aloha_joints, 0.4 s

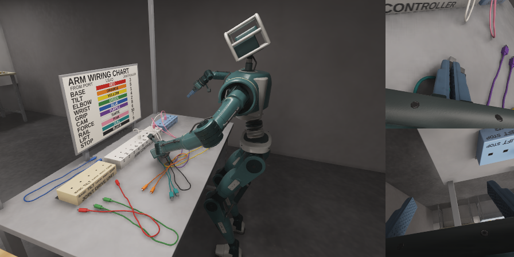R joints 51 84 -47 128 61 -67 48, 461 -345 207, 64 0 -77, 0 100 0, 110. L joints 38 77 -72 100 149 -32 108, 426 268 27, 38 -77 -52, -71 -60 37, 4. Torso joints 403. Base. Camera -37 1204 598, 27 -88 -39, -95 -31 3
[0.656, 1.337, -1.251, 1.749, 2.608, -0.554, 1.891, 0.04, 0.885, 1.460, -0.820, 2.243, 1.059, -1.165, 0.836, 1.00, 0.403, 0.000, 0.000, 0.000]

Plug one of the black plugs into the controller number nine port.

[0.655, 1.339, -1.248, 1.751, 2.611, -0.553, 1.888, 0.00, 0.885, 1.459, -0.820, 2.242, 1.059, -1.167, 0.836, 1.00, 0.402, 0.000, 0.000, 0.000]
